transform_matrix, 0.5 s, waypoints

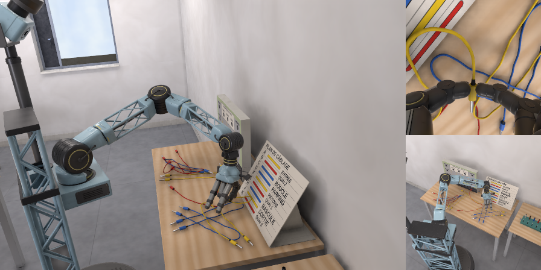R 621 -370 52, -15 -6 -99, -92 -35 16, 7, tips 0 -17 158, 30 116 163, 0 14 160, -30 116 165. Base. Camera -82 -1439 888, 45 81 -37, 86 -51 -7
matrix: 0.354 -0.924 -0.147 0.621 -0.935 -0.349 -0.060 -0.370 0.004 0.159 -0.987 0.052; gripper: 0.007; thumb: 0.000 -0.017 0.158; index: 0.030 0.116 0.163; middle: 0.000 0.014 0.160; ring: -0.030 0.116 0.165
base: 0.000 0.000 0.000

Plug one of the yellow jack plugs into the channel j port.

matrix: 0.753 -0.644 -0.137 0.590 -0.655 -0.753 -0.058 -0.353 -0.066 0.133 -0.989 0.251; gripper: 0.000; thumb: 0.000 -0.013 0.156; middle: 0.000 0.009 0.158; ring: -0.030 0.119 0.162
